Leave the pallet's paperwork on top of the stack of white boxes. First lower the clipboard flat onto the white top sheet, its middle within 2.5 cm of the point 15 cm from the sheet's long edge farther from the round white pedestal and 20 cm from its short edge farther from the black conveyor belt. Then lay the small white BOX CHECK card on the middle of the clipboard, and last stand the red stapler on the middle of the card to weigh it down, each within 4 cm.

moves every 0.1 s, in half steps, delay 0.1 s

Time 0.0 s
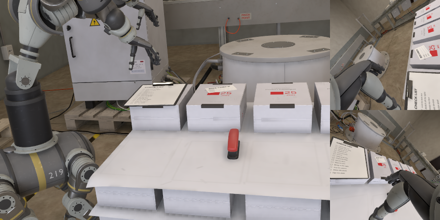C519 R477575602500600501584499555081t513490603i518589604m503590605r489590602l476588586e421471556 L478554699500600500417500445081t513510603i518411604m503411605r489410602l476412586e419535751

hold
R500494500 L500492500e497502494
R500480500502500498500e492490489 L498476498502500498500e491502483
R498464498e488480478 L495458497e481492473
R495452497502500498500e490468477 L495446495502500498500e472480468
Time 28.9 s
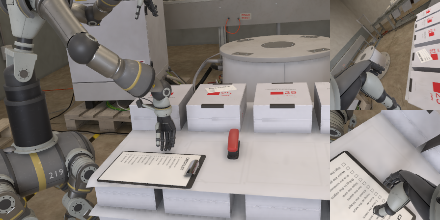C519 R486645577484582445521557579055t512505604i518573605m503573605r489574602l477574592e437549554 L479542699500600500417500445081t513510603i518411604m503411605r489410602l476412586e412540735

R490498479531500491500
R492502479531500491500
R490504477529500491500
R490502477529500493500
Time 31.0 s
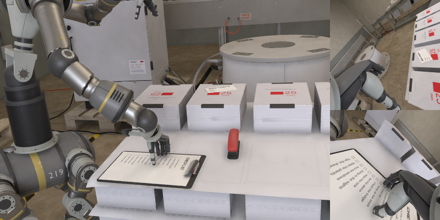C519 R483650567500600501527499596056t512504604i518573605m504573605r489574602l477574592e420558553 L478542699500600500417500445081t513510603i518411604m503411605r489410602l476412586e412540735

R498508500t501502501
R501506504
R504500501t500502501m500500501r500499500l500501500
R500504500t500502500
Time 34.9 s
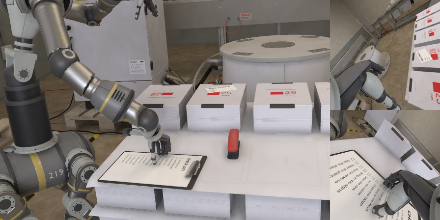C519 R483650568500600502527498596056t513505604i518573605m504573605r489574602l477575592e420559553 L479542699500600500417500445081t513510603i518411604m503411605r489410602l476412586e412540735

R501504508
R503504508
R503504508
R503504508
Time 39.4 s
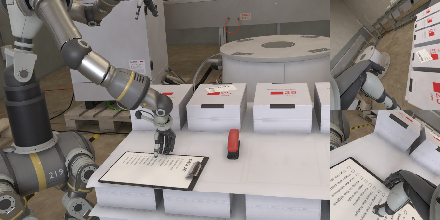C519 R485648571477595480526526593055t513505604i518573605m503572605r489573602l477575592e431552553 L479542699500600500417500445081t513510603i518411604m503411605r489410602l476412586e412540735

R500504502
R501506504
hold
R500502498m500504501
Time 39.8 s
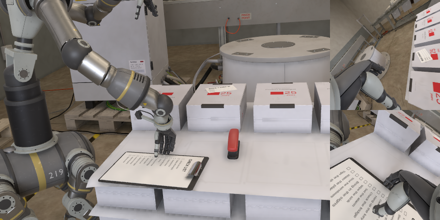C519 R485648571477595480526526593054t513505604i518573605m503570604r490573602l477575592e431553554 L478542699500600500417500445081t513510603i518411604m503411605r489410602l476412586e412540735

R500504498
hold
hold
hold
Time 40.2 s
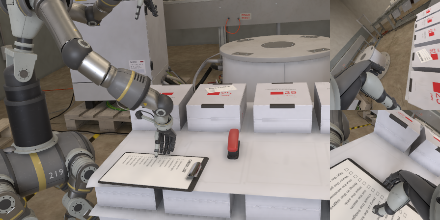C519 R485648571477595480526526593054t513505604i518573605m504571605r489574602l477575592e431553554 L478542699500600500417500445081t513510603i518411604m503411605r489410602l476412586e412540735

hold
hold
hold
Rm500501500
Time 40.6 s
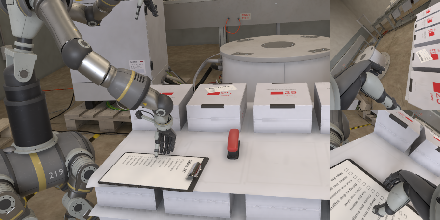C519 R485648571477595480526526593055t513505604i518573605m504573605r489574602l477575592e431553554 L479542699500600500417500445081t513510603i518411604m503411605r489410602l476412586e412540735

Rm500499500
hold
hold
hold
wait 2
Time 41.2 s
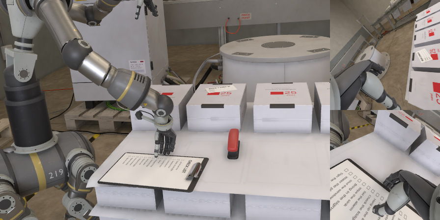C519 R485648571476595479526527593055t513505604i518573605m504573605r489574602l477575592e431553554 L479542699500600500417500445081t513510603i518411604m503411605r489410602l476412586e412540735

hold
hold
R497488496502502498500
R494476489503506495500
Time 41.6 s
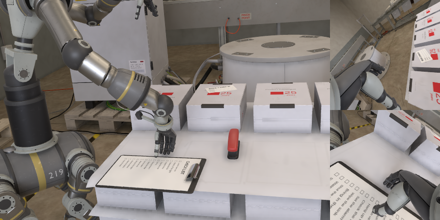C519 R485648571476595479526527593055t513505604i518573605m504573605r489574602l477575592e432553554 L479542699500600500417500445081t513510603i518411604m503411605r489410602l476412586e412540735

R493470481503510493500
R492472477503514493500i500501500l500501500
R491478471505520493500
R492484465505526493500t499499500m500501500r500501500l500501500
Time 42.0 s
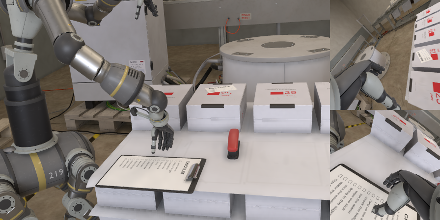C519 R484642567479596483535523591055t513505604i518573605m504573605r489574602l477575592e428547548 L479542699500600500417500445081t513510603i518411604m503411605r489410602l476412586e412540735

R492488463503528493500i500501500
R492488465503530491500i500501500l500501500
R492492465503534491500t500499500i500501500m500501500r500501500l500501500
R492494463501536494500t500498500i500501500m500502500r500501500l500501499
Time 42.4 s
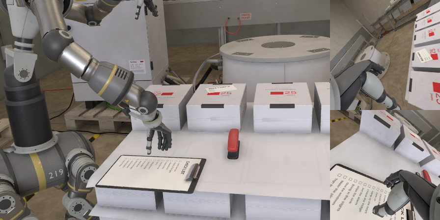C519 R482639560482598490555518582057t512505604i518574605m503574605r489575602l477576591e421543544 L479542699500600500417500445081t513510603i518411604m503411605r489410602l476412586e412540735

R492496463501536496500i500502500r500502500l500502499
R492496461501536494500e476490488
R489498459501536494500t500498500i500502500m500501500r500502500
R489496459499536494500m500502500l499501500
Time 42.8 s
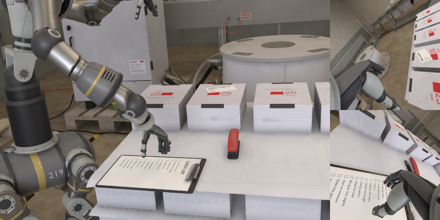C519 R481638551485599496575515564060t512503604i518576605m503576605r489576602l477578590e414541541 L479542699500600500417500445081t513510603i518411604m503411605r489410602l476412586e412540735

R489498459499536496500t500498500i500502500r500502500l499501500
R492498461499534494500l500501500
R489500459499532494500m500501500
R487498458499532494500t500498500i500501500m500502500r500501500l500501499
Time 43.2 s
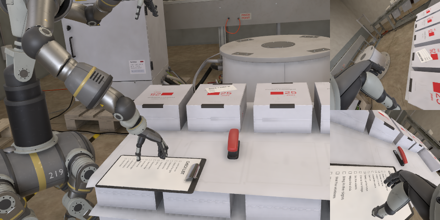C519 R479638543488599499590511543064t512501604i518578605m503577605r489578602l477579590e408539539 L479542699500600500417500445081t513510603i518411604m503411605r489410602l476412586e411540735

R485502456499534494500i500501500r500501500
R486504454499534492500i500501500r500502500l500502499
R488510451498534490500i500501500m500501500
R486514450499534492500t500499500i500502500m500501500
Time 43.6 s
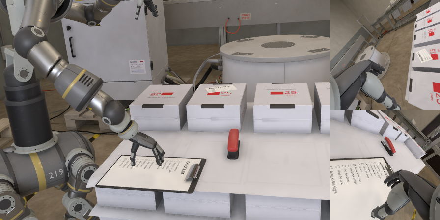C519 R476638533493600501598507519067t512499604i518579605m503579605r489580602l477578590e403538538 L479542699500600500417500445081t513510603i518411604m503411605r489410602l476412586e411540735

R486516450497534492500
R488516451497532492500m500501500r500501500
R489516455497532494500
R488518463499532496500
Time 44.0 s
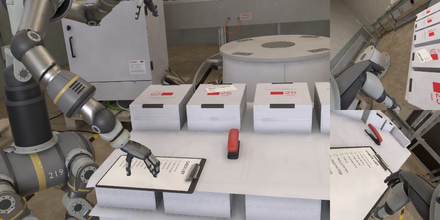C519 R473641523499600500600501495070t512498604i518581605m503580605r489581602l477579590e400541539 L479542699500600500417500445081t513510603i518411604m503411605r489410602l476412586e411540735

R491526473500528498500
R495532481500522498500
R498534488498516500500
R497532492498510500500
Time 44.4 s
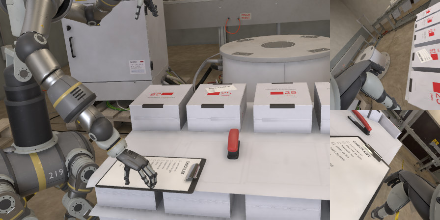C519 R471647517500600500597500476070t512498604i518581605m503580605r489581602l477579590e402543540 L479542699500600500417500445081t513510603i518411604m503411605r489410602l476412586e411540735

R499518496500504500500
hold
hold
hold
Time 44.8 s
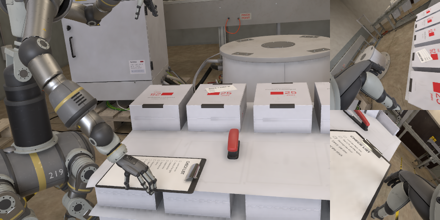C519 R471650516500600500596500473070t512498604i518581605m503580605r489581602l477579590e403547542 L479542699500600500417500445081t513510603i518411604m503411605r489410602l476412586e411540735

R500500498500502500500
R500498498i500499500
R499498496500502500500
R499498494500504500500
R499500492
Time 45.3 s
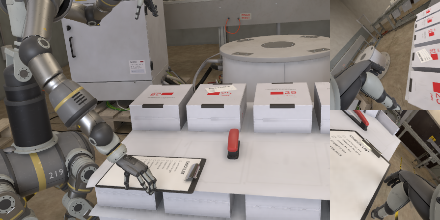C519 R471650516500600500596500472070t512498604i518580605m503580605r489581602l477579590e404546542 L479542699500600500417500445081t513510603i518411604m503411605r489410602l476412586e411540735

R501502492500504500500
hold
R500502498
R498504500
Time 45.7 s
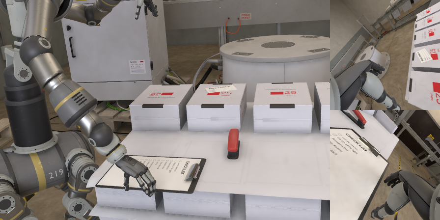C519 R471650515501600500595500469070t512498604i518580605m503580605r489581602l477579590e404546542 L479542699500600500417500445081t513510603i518411604m503411605r489410602l476412586e411540735

R498506500
R500506500
hold
R502500500
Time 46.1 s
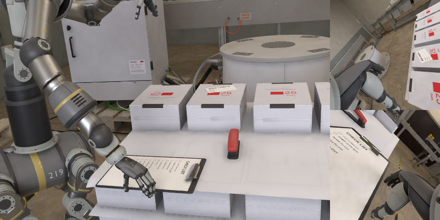C519 R471651515500600500595500469070t512498604i518580605m503580605r489581602l477579590e404548542 L479542699500600500417500445081t513510603i518411604m503411605r489410602l476412586e411540735

hold
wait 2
R500498500
hold
R500498500
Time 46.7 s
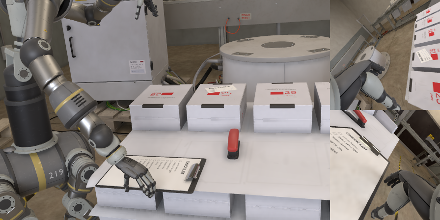C519 R471651515500600500595500469070t512498604i518580605m503580605r489581602l477579590e404548542 L479542699500600500417500445081t513510603i518411604m503411605r489410602l476412586e411540735

hold
hold
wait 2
R500500502
R501498506
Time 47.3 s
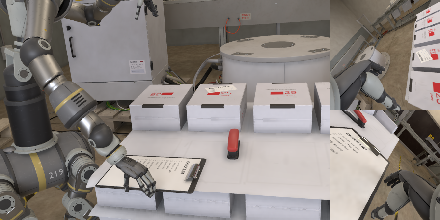C519 R471651515500600500595500469070t512498604i518580605m503580605r489581602l477579590e404547542 L479542699500600500417500445081t513510603i518411604m503411605r489410602l476412586e411540735

R501496508
R504498510
R504498512498500500500
R504498512
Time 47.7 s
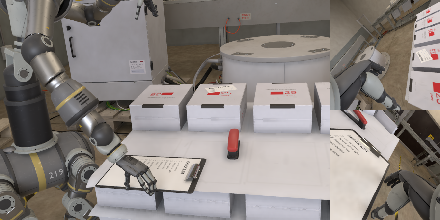C519 R472651516501600500595500469070t512498604i518580605m503580605r489581602l477579590e406545541 L479542699500600500417500445081t513510603i518411604m503411605r489410602l476412586e411540735

R504500512
R502500512
R502500512i500501500e510490498
R502502512e506496499
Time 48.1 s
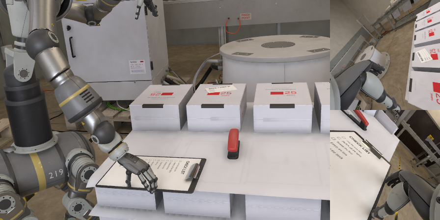C519 R472650519500600499595499469070t512498604i518580605m503580605r489581602l477579590e410541540 L479542699500600500417500445081t513510603i518411604m503411605r489410602l476412586e411540735

R504502510e510496500
R504500512i500499500e514492500
R504500513t501500500e514490500
R502502512e510496500
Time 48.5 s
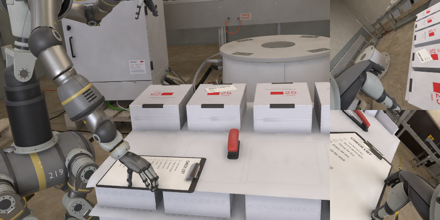C519 R473650521501600499595499469070t512498604i517581605m503581605r489581602l477580590e412540540 L479542699500600500417500445081t513510603i518411604m503411605r489410602l476412586e412540735

R504502510e508496501
R502500512e506498499
R500502510
R500500510
